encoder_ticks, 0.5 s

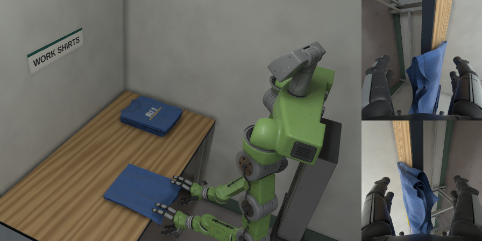R joints -38 -15 -6 78 72 42 104, 445 -94 792, 93 -1 -38, -38 0 -93, 126, tips 18 -74 147, 18 74 147, -18 74 146, -18 -74 146. L joints -33 -18 -3 78 70 36 108, 445 110 791, 92 0 -39, 39 0 92, 126, tips 19 74 147, 18 -74 147, -18 -74 147, -18 74 147. Torso joints 829. Base. Camera 35 1124 2195, 27 -76 -59, -91 -40 9
1610,1882,1979,2934,2868,2524,3237,126,18,-74,147,18,74,147,-18,74,146,-18,-74,146,1670,1847,2013,2933,2844,2457,3272,126,19,74,147,18,-74,147,-18,-74,147,-18,74,147,829,0,0,2048

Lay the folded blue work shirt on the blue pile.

1595,1990,1920,2754,2539,2691,3488,126,18,-73,147,18,74,147,-18,74,147,-18,-74,146,1650,1957,1942,2769,2505,2642,3527,126,19,74,147,18,-74,147,-18,-74,147,-18,74,146,829,0,0,2048
